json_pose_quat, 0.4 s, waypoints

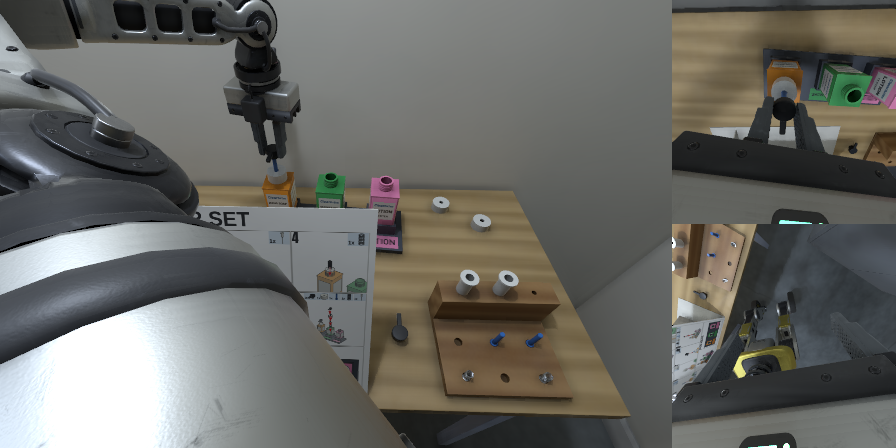R 277 -170 404, 0 0 -100, 0 -100 0, 110. L 296 514 198, 0 0 -100, 59 -81 0, 26. Base. Head 52 49. Camera 89 61 535, 41 52 -75, 78 -62 0
{"right": {"position": [0.277, -0.170, 0.404], "rotation": [0.001, 1.000, -0.001, 0.001], "gripper": 0.110}, "left": {"position": [0.296, 0.514, 0.198], "rotation": [0.001, -0.951, -0.310, 0.002], "gripper": 0.026}, "base": [0.000, 0.000, 0.000], "head": [0.900, 0.850]}

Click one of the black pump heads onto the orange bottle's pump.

{"right": {"position": [0.276, -0.170, 0.404]}, "left": {"position": [0.296, 0.514, 0.192], "gripper": 0.000}, "head": [0.898, 0.849]}
